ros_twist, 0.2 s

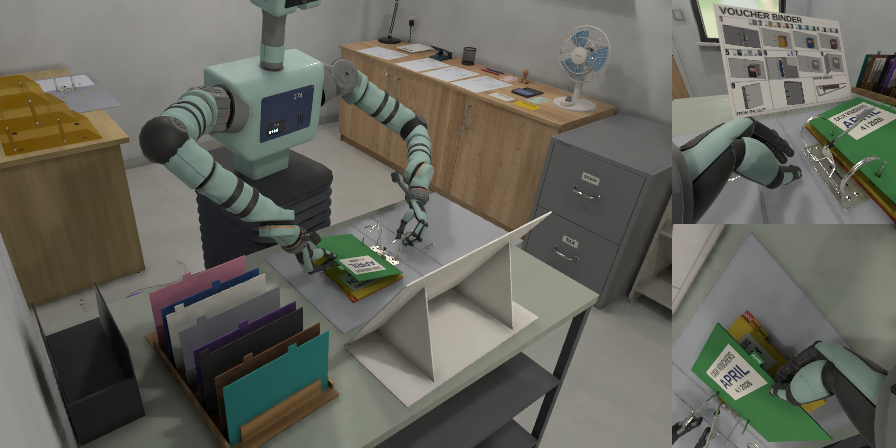R 441 -158 862, 17 95 -28, -4 -28 -96, 0, tips 13 35 104, 18 45 105, 4 45 105. L 486 68 838, -12 -70 -70, -99 17 0, 13, tips 13 -26 105, 18 -52 105, 4 -53 105. Base. Camera 1146 -902 1601, -58 62 -53, 72 70 3

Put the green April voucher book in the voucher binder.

right_twist: {linear: {x: 0.000, y: -0.007, z: -0.050}, angular: {x: -0.81, y: 0.13, z: 0.15}}
right_gripper: {position: 0.000}
right_thumb: {thumb_x: -0.001, thumb_y: -0.052, thumb_z: 0.016}
right_index: {index_x: 0.003, index_y: 0.037, index_z: 0.012}
right_middle: {middle_x: 0.000, middle_y: 0.023, middle_z: 0.006}
left_twist: {linear: {x: 0.001, y: 0.002, z: -0.001}, angular: {x: 0.00, y: 0.00, z: 0.00}}
left_gripper: {position: 0.014}
left_thumb: {thumb_x: 0.000, thumb_y: 0.000, thumb_z: 0.000}
left_index: {index_x: 0.000, index_y: 0.000, index_z: 0.000}
left_middle: {middle_x: 0.000, middle_y: 0.000, middle_z: 0.000}
cmd_vel: {linear: {x: 0.000, y: 0.000}, angular: {z: 0.00}}
